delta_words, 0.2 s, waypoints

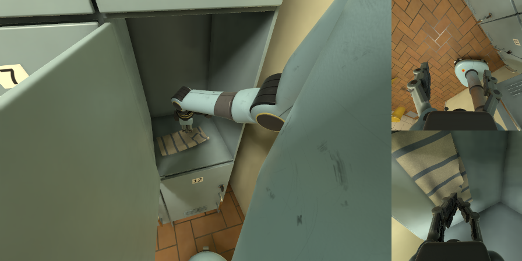R -38 525 544, 2 94 33, -2 -33 94, 0. L -493 364 -77, 0 100 0, 50 0 87, 104. Camera 1302, 0 70 71, 100 0 0

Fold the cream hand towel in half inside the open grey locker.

R right 18 down 11 near 23 tipnear 7 cw 6 tipleft 1 L right 0
